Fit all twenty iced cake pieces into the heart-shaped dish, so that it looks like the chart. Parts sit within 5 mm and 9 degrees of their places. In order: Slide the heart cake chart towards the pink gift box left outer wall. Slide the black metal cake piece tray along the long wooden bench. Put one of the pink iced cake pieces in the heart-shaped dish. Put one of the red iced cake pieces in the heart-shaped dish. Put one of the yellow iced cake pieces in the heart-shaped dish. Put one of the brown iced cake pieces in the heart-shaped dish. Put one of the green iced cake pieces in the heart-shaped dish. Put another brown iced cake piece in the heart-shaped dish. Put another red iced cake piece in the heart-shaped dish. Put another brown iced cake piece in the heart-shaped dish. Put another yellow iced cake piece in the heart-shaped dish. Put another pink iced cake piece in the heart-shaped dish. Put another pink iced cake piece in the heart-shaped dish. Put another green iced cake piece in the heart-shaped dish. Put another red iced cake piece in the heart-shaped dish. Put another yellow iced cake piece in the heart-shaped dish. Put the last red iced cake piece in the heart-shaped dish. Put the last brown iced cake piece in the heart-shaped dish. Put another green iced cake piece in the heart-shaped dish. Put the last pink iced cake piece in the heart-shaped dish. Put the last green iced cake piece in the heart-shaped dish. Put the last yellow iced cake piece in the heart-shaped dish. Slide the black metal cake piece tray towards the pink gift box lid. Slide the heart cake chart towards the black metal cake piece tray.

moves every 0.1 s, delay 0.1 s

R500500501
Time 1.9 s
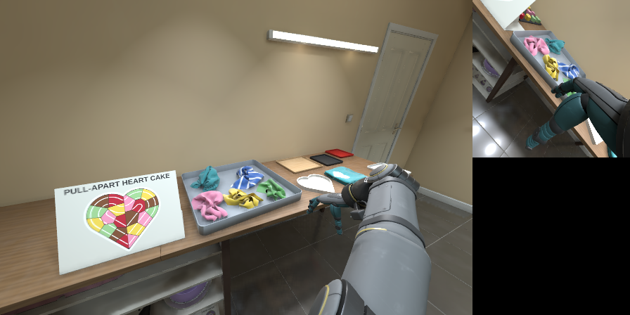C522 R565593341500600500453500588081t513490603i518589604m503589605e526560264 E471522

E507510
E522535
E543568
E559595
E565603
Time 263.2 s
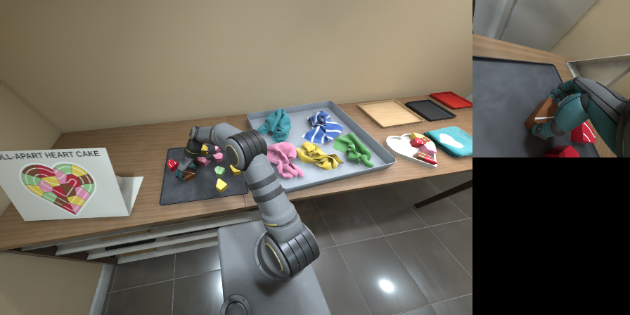C552 R441660346500600500421500439050t513506605i518569605m503569605e503576311 E490552

R500470500
R500460501
R500452500499500500500
R500448500
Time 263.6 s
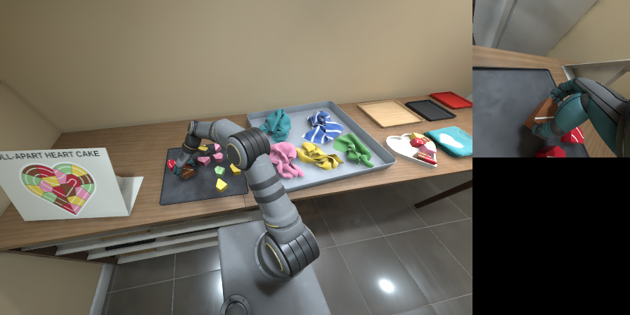C552 R441651346500600500421500439050t513506605i518569605m503569605e504573309 E490552

R500448500
R501451500
R501456499e501488488
R501465500e500491491
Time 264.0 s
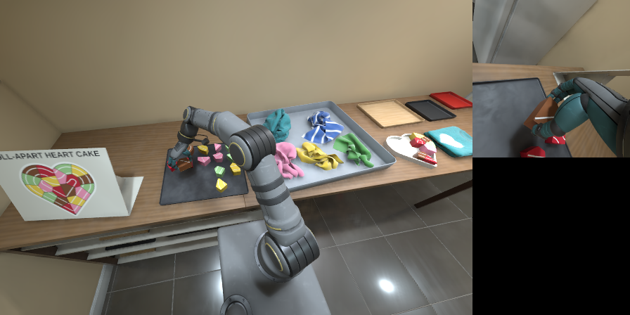C552 R441636346500600499421500439050t513506605i518569605m503569605e506568306 E490552

R501475500500500500500e500494493
R501485500
hold
R501497500
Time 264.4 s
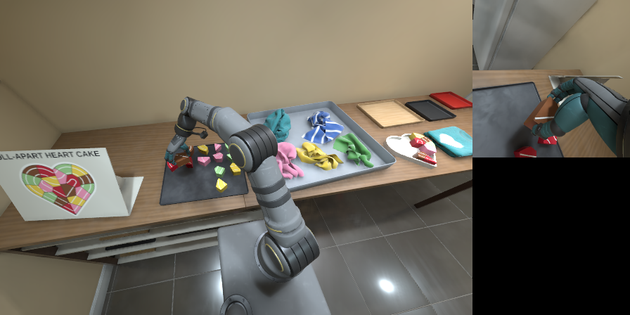C552 R441628346501600500421500439050t513506605i518569605m503569605e506566304 E490552

hold
hold
hold
B500499500
B499495500
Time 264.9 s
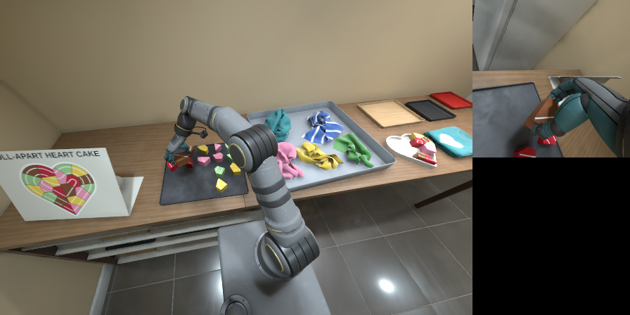C552 R441628345501600499421500439050t513506605i518569605m503569605e506566304 E490552

B498488500
B496481500
B495474500
B494468500
